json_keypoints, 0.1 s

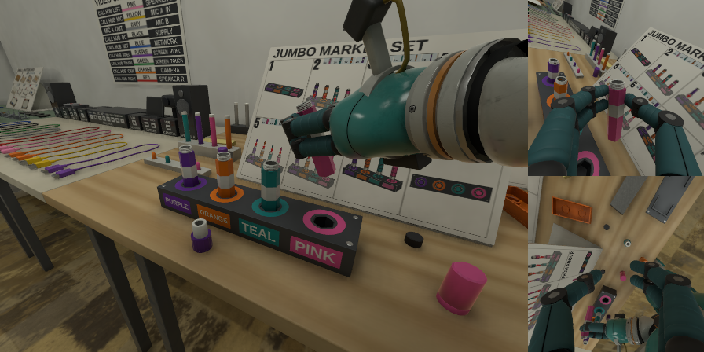R 504 -74 241, 0 -1 -100, -76 -65 0, 39, tips 0 -29 145, 12 28 146, -12 28 146. L 422 188 153, 50 84 -22, 84 -41 34, 19, tips 0 19 145, 12 -17 146, -12 -17 147. Base. Head 40 25. Camera 174 59 204, 70 58 -42, 64 -77 0
{"right": {"points": [503.7, -72.8, 360.9, 526.3, -54.2, 240.9, 481.5, -92.9, 241.0], "thumb": [0.0, -28.6, 145.4], "index": [11.5, 27.5, 146.3], "middle": [-11.5, 27.8, 146.3]}, "left": {"points": [361.9, 87.5, 180.1, 438.1, 180.0, 160.0, 405.3, 196.0, 146.7], "thumb": [0.0, 18.7, 144.7], "index": [11.5, -17.3, 146.3], "middle": [-11.5, -17.2, 146.8]}, "base": [0.0, 0.0, 0.000], "head": [0.697, 0.429]}

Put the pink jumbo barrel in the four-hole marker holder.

{"right": {"points": [503.3, -73.0, 362.2, 526.2, -54.1, 242.1, 481.2, -93.0, 242.2], "thumb": [0.0, -28.2, 145.3], "index": [11.5, 27.1, 146.2], "middle": [-11.5, 28.0, 146.2]}, "left": {"points": [350.8, 64.9, 167.9, 420.6, 162.1, 153.4, 399.9, 173.2, 148.2], "thumb": [0.0, 11.0, 142.3], "index": [11.5, -12.1, 144.8], "middle": [-11.5, -9.5, 144.4]}, "base": [0.0, 0.1, 0.000], "head": [0.695, 0.429]}
